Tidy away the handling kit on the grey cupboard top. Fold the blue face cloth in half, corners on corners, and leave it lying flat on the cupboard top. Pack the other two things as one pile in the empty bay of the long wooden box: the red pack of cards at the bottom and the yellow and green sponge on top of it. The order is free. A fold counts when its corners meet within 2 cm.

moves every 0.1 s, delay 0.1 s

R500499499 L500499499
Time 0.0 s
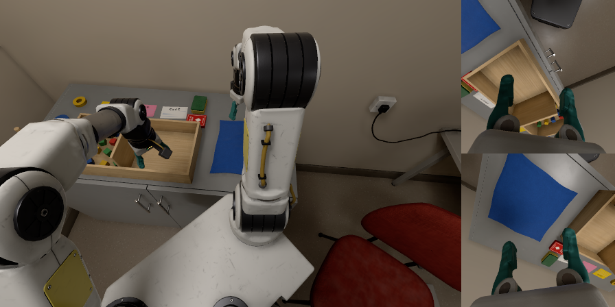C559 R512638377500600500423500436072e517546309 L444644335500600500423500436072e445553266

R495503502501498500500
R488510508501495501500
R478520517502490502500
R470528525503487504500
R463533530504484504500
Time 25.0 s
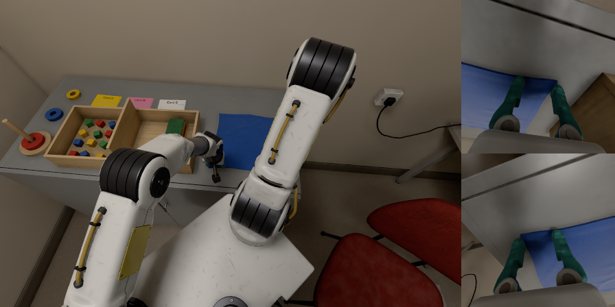C559 R544688346501600507401500511042e538559326 L487688352502599517401500511042e463583290

R496502499500500500490 L503504498500500500490
R494502500 L505503498
R493502500 L507503498
R494502500500500500490 L505503498500500500490
R493502500500500500490 L506503498500500500490
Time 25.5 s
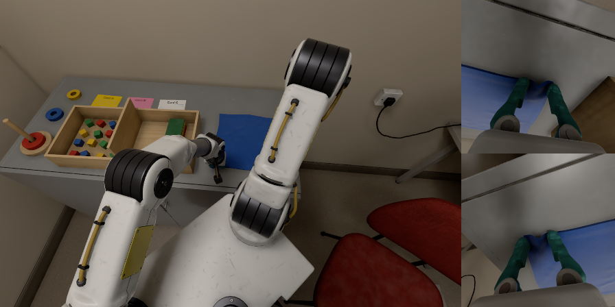C559 R542689346501600507401500511029e537560329 L489689352502598518401500511031e464584291

R493502500500500500490 L506503497500500500490
R493502500500500500490 L506503498499500500490
R494502500500500500490 L505503498499500500490
R496502500500500500490 L503503498500500500490
R498501500499500500490 L502503498500500500490
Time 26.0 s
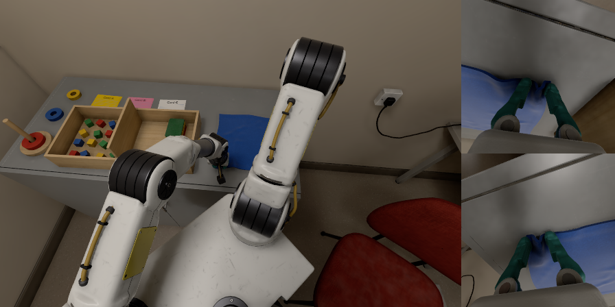C559 R540689347501600507401500511021e535560329 L491689352502598517401500511021e465584291

R499501500499500500490 L501503498500500500490
R499501499500500500490 L499502499499500500494
R499501499500500500494 L498502499500500500495
R499501499500500500494
R499501499500500500494
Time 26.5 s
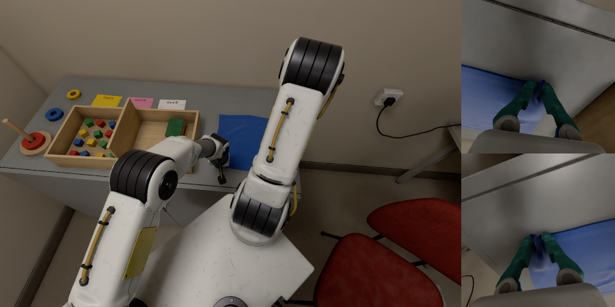C559 R539689347501600507401500511011e535560329 L492689352502598517401500511005e466585291

hold
L499502499499500501490
hold
hold
R500500499500500500490 L499502499500500500500
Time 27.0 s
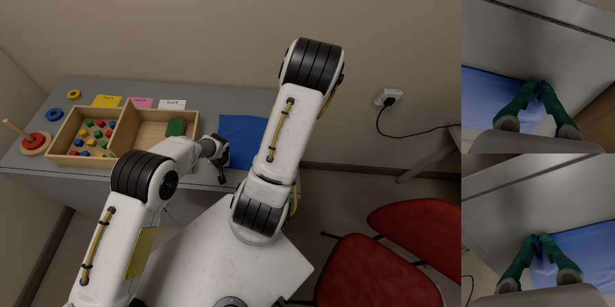C559 R539689347501600507401500511005e535560330 L492689352502598517401500511004e466585291

hold
hold
R500489502 L499491500500499500500
R500476505500499500500 L499478502
R500460509501498500500 L499461505500498500500
